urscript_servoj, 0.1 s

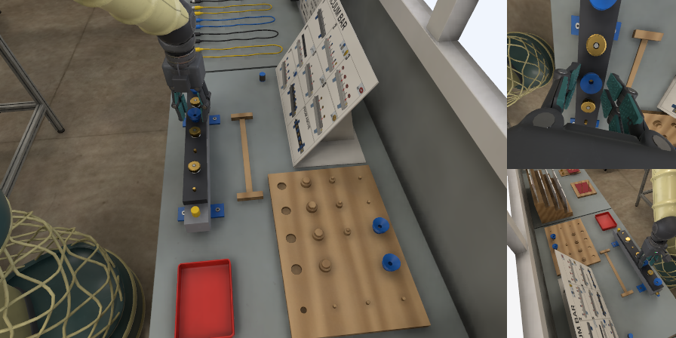R joints 142 17 31 111 -44 -49 -4, 677 -88 110, 0 0 -100, 79 -61 0, 47. Torso joints 530. Camera 485 -692 668, 31 52 -80, 84 -54 -3
servoj([2.4700, 0.3002, 0.5453, 1.9411, -0.7640, -0.8556, -0.0630])
rq_move(149)
set_torso([0.530])

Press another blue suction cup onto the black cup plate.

sync()
